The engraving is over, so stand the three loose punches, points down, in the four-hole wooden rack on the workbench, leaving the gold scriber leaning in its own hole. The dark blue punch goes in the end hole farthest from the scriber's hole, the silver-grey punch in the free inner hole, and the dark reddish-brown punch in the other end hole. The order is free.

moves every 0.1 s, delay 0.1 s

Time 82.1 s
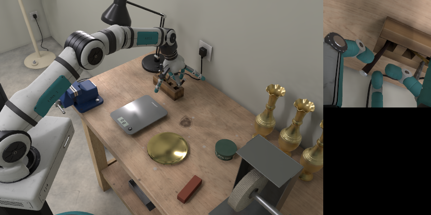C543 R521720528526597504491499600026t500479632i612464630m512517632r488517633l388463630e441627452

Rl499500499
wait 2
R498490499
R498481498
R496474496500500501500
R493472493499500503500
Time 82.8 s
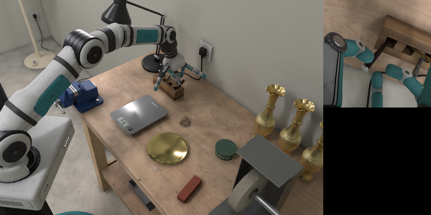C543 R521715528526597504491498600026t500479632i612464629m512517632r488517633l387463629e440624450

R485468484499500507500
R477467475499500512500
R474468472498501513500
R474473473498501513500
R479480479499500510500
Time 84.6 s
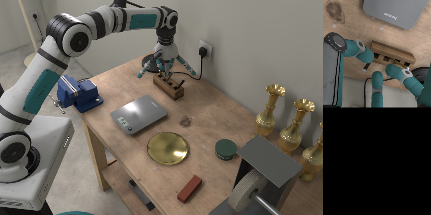C543 R505693512500600500492500600026t500479632i612464629m512517632r488517633l387463629e436607440

done
